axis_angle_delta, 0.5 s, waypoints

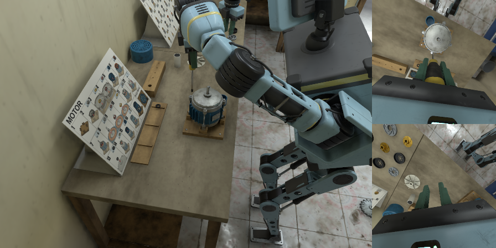R 396 -352 233, 0 0 -100, -77 64 0, 24. L 496 22 310, -12 0 -99, -17 98 2, 29. Base. Camera 374 877 927, 12 -66 -74, -98 -18 1

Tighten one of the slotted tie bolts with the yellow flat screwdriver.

right position: 0.0 0.0 -0.1
left position: -0.9 -0.6 0.2; rotation: -0.01 0.00 1.00 57.8; gripper: 0.0
base: 0.0 0.0 0.0
